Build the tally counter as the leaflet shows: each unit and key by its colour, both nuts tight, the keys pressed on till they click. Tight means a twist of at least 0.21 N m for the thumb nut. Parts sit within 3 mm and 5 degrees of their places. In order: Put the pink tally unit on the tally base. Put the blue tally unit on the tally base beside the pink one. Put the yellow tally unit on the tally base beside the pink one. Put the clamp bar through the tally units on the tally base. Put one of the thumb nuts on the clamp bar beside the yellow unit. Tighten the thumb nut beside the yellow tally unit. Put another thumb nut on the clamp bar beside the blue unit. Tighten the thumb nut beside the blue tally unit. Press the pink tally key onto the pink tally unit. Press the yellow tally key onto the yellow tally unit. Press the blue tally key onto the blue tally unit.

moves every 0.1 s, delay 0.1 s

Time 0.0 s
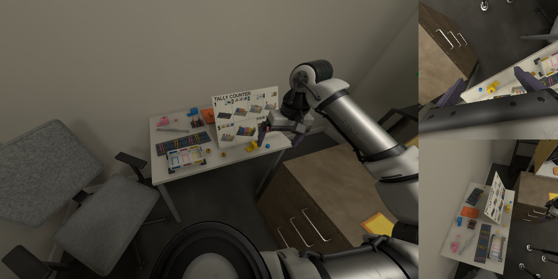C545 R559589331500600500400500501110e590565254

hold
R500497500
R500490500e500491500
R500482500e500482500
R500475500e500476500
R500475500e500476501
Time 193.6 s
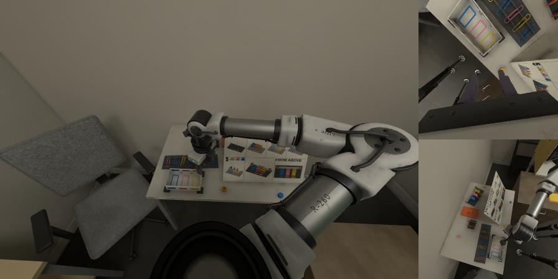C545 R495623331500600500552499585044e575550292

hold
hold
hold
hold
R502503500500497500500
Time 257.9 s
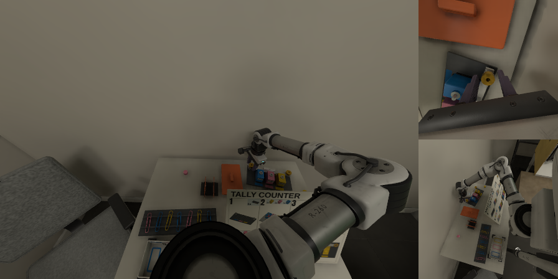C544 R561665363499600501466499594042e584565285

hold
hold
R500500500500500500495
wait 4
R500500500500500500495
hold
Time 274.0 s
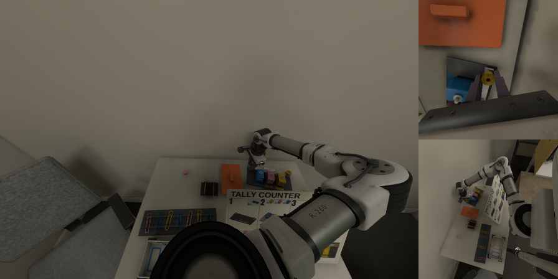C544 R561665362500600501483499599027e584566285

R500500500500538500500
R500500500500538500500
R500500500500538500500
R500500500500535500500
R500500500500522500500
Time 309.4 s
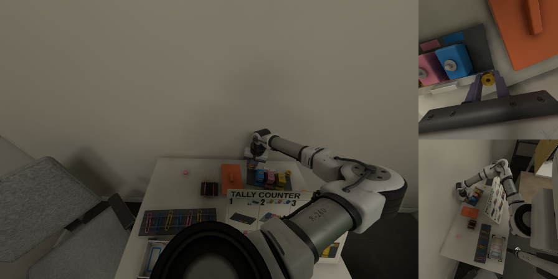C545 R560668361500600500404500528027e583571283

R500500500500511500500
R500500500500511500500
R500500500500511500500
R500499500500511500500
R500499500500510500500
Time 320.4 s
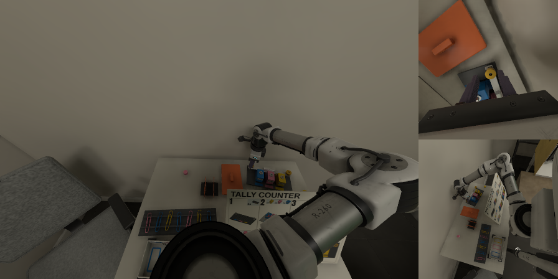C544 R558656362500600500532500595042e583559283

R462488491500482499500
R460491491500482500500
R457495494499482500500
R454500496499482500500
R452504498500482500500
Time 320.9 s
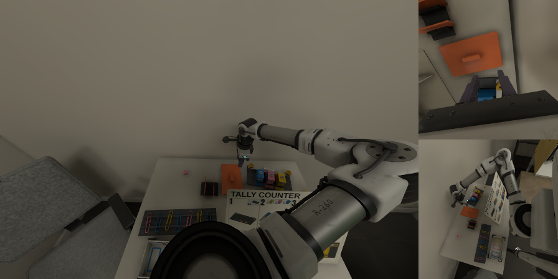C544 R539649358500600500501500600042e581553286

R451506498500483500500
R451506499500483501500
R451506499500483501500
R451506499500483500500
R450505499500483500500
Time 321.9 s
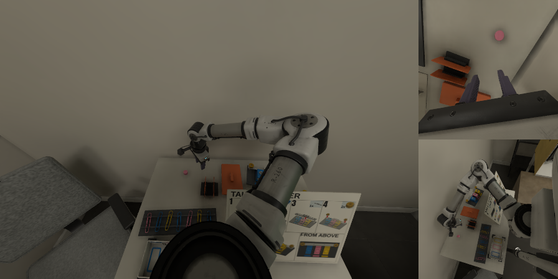C545 R486655355501600500443500582042e558560314

R463504499500487500500
R471503499500490500500
R479502500500493500500
R489500500
hold
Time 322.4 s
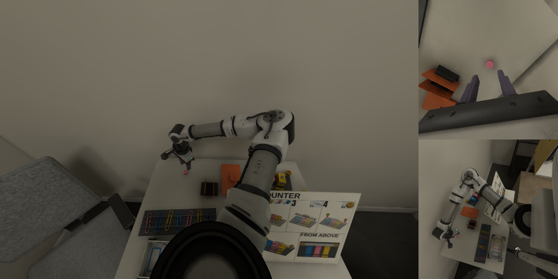C545 R469657355500600500427501568042e546564323

R500500500
hold
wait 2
R500504500
R500508500500499500500
R500514501
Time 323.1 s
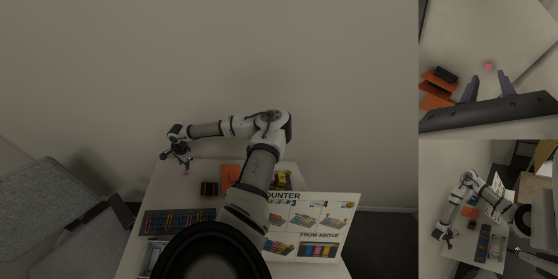C544 R469656356500600500426500567042e547563325

R500519501
R500522501
R500522500500500501500
R499520500
R500517500
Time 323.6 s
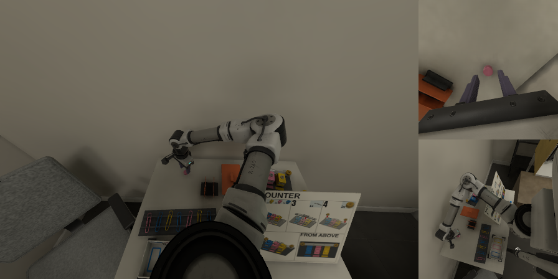C545 R468667355500600500426500567042e544570325

R500513500
R500509500
R500505500
hold
hold
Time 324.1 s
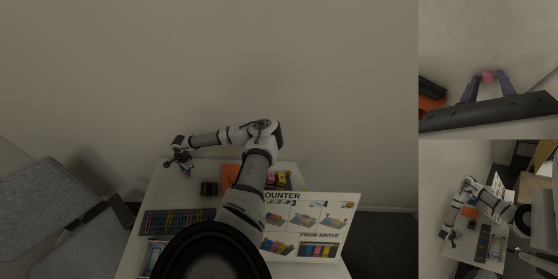C545 R468673355499600500426500567042e543574326

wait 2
R499499499500500500460
R499500499500500500460
R499500499500500500460
R500500500500500500462
hold
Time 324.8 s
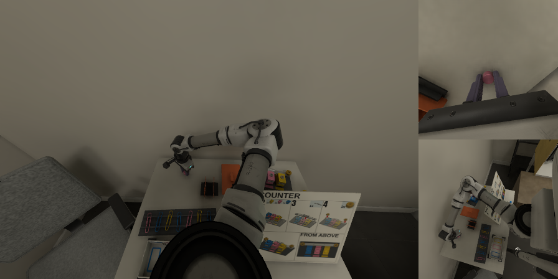C544 R469672356499600500426500567023e545573327

hold
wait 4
R500491500
R501481500
R505469499
R510462498500499500500
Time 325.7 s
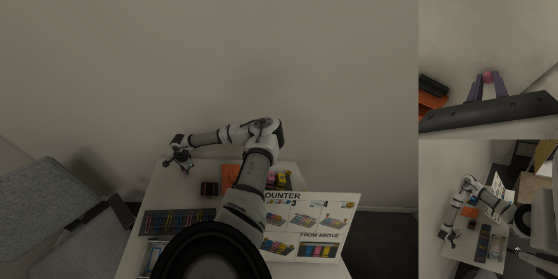C545 R467669355499600500426500567023e544571325

R521462498
R532468498500498499500
R541475498500498499500
R544480497500497500500
R547485496500496500500
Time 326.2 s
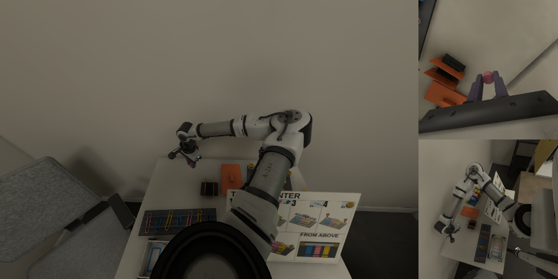C544 R482651355500600501424500565023e556558317

R548489496500495500500
R549492496500495500500
R550494496499494499500
R550496495499493499500
R550497495500493500500
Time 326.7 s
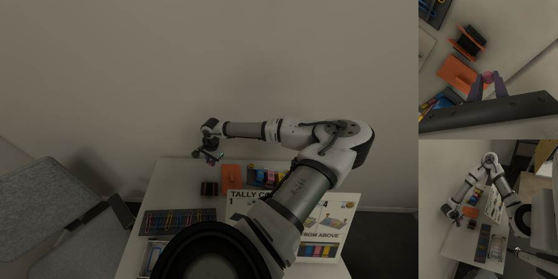C545 R505646352500600501419500558023e571555299

R550497495500493500500
R550497495500493500500
R549497495500493499500
R548497495500493499500
R548497495500493500500
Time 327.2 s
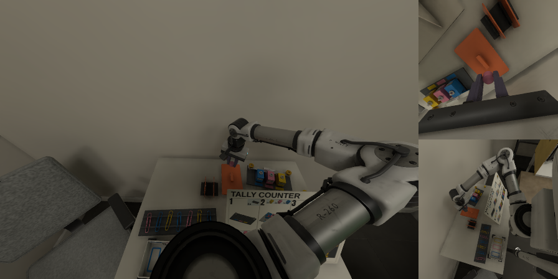C544 R532644350500600501412499547023e583553282

R549498495500493500500
R550500495500493500500
R550501495500493499500
R549504495500494499500
R547505495500494499500
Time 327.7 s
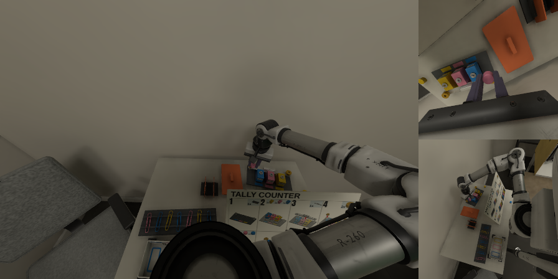C544 R558643348500600501406499535023e588555267

R543505495500495500500
R537504495500495500500
R529503496500496500500
R521503497
R511502498500499499500
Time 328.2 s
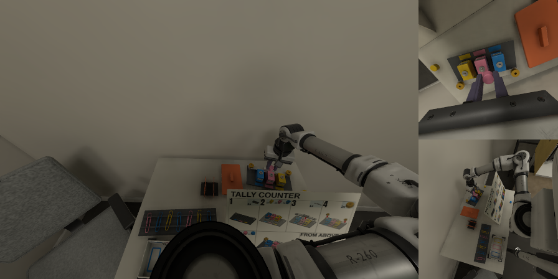C544 R579645345500600501403499526023e590558260

hold
hold
hold
hold
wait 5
R501503500
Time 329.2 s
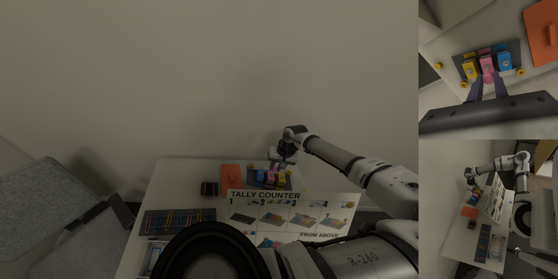C545 R580647343500600501403500525023e589560258

R501506500
R501510500499500501500
R501512500
R501512499
R500511499
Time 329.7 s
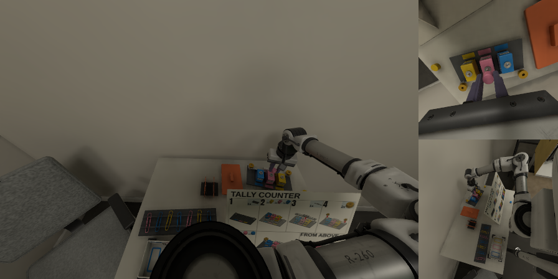C545 R580651344500600500403500525023e589562259

R500508499
R500506500
hold
hold
hold
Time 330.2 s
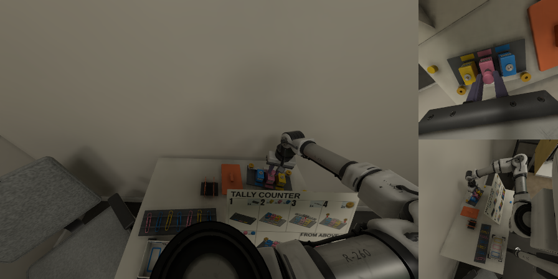C545 R580654343500600500403500525023e589564259

R501501500
R501502500
hold
R500502500
R500502500
R500502500
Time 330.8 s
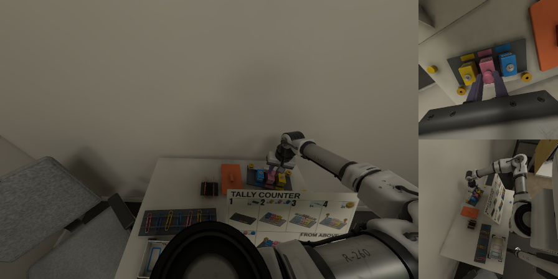C544 R582654345500600500403500525023e591563261

R500502500
hold
R499502500
hold
R500503500
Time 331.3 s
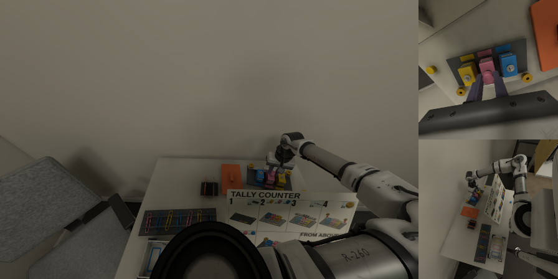C544 R582655345500600500403500525023e591564261

hold
R500503500
R500502500
R500502500
hold
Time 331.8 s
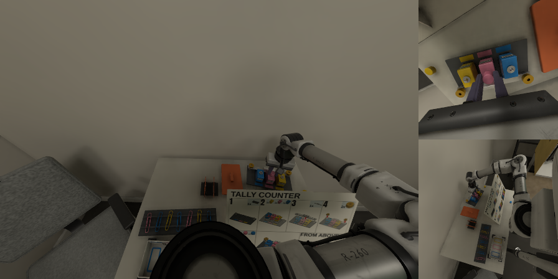C545 R580657343500600500403500525023e589566260

R500502500
hold
R500502500
R500502501
hold
R500500500
hold
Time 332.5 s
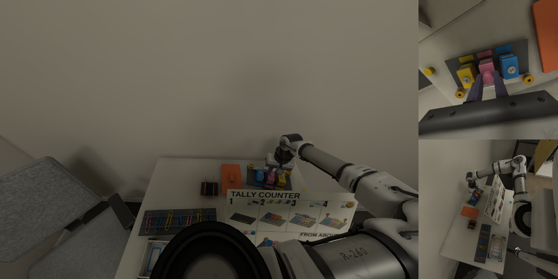C545 R580656345500600499403500525023e589564262

hold
hold
hold
hold
R500500501
R500501501
hold
R500502500
hold
hold
hold
hold
hold
R500501500
hold
R500500500
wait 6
R500499500
hold
R500498500
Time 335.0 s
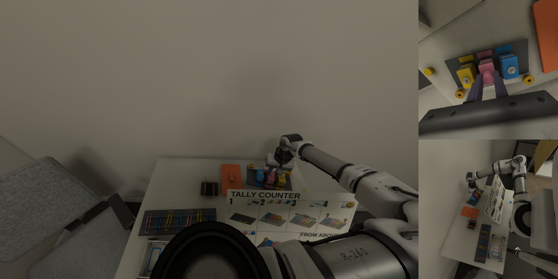C545 R580658343500600500403500525023e589566260

hold
hold
hold
hold
R500498500
hold
hold
R500500500
hold
hold
hold
R500499500500500500517
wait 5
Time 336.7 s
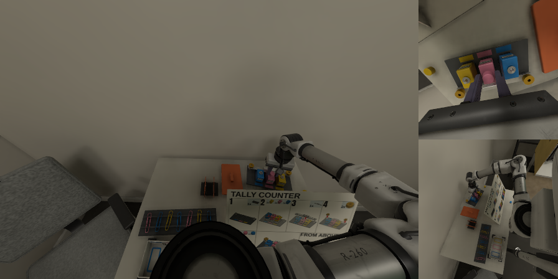C545 R580658343500600500403500525037e589566260

R500500500
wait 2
R500491500
R500481500
R500471500
R500468499
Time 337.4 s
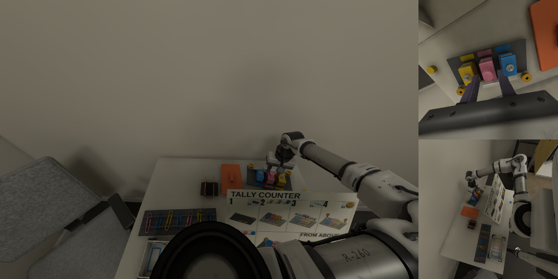C545 R580654343500600500403500525040e589564259

R500472499
R500480500
R500490500
R500496500
hold
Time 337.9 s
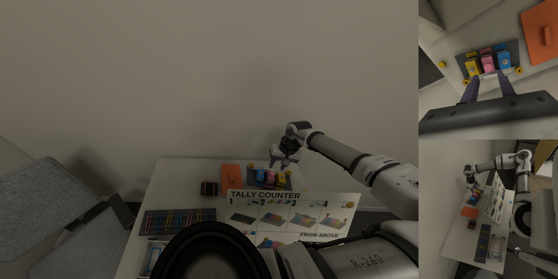C544 R582641344500600500403500525040e590556258

hold
hold
R503502499499502500500
R511507496497506502500e500501503
R523514492495510504500e500502504
R534519487493515505500e500503506
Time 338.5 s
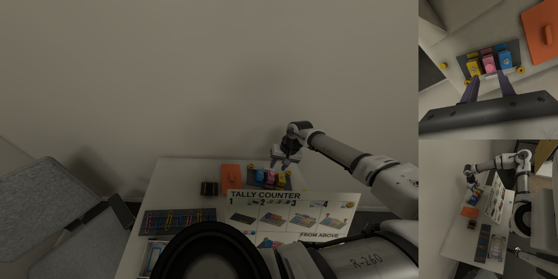C544 R584642344499600498404499529040e590557259

R543521483492519505500e499502508
R549520479491522505500e499503510
R552517477492522504500e499503510
R550513477494521502500e499502509
R546508479496519501500e499502507
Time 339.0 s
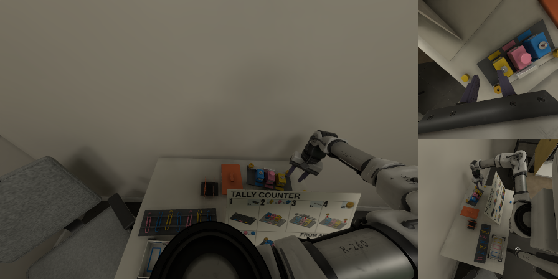C544 R606652334486598486419497559040e590558263

R537504484497515500500e499503506
R525502489498510499500e499501504
R513501494499505499500e500501502
Re500500500
hold
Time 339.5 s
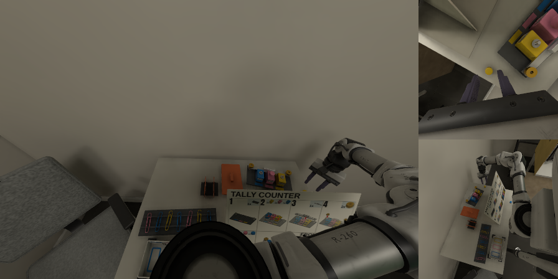C545 R621655326482597485436500576040e588561264

hold
hold
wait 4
R500503500
R500508500e502509497
R500513501e503515496
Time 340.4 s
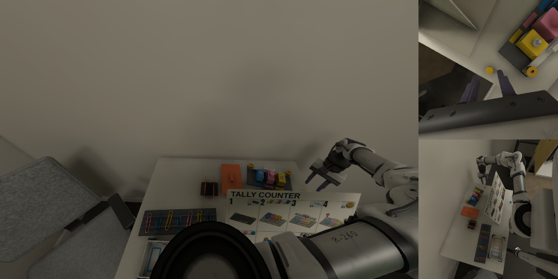C545 R621655326483597485436500576040e588561264

R500516501e503518495
R500518500e503520495
R500519499e503520497
R500519499e502519497
R499518500e502520497
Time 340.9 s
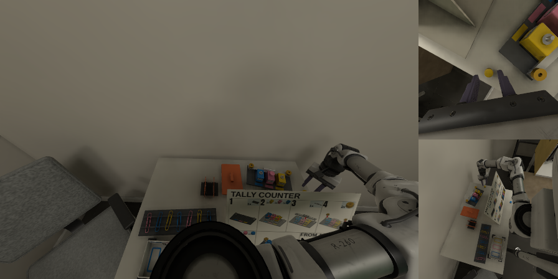C544 R623663327483597485435500576040e591569264

R499517500
R500515501
R500511500
R500508500
hold
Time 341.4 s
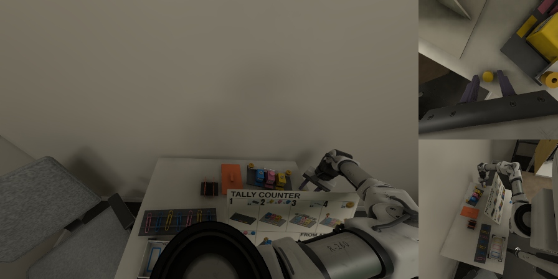C545 R621672326483597485436500577040e590578263

hold
hold
hold
Re500492503
Re498486510
R500500501e496481514
